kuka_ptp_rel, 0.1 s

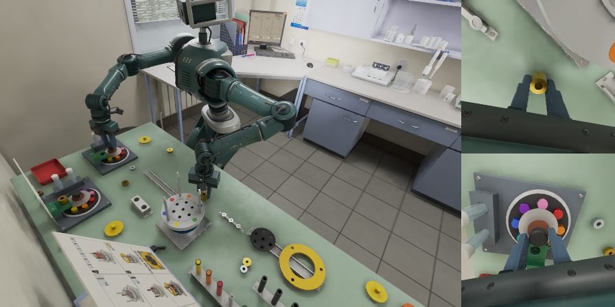R joints 85 -10 -98 53 -90 81 -163, 503 99 80, 0 1 -100, -72 69 0, 32. L joints 92 119 -119 126 72 -69 -116, 191 481 28, 0 1 -100, 81 -59 0, 25. Torso joints 389. Base. Camera 387 1051 739, -36 -69 -63, -91 41 7

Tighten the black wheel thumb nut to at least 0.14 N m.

R: PTP_REL {A1 0.00, A2 0.14, A3 0.04, A4 0.17, A5 0.00, A6 -0.09, A7 -0.47}
R: GRIP(0.4)
L: GRIP(16.7)
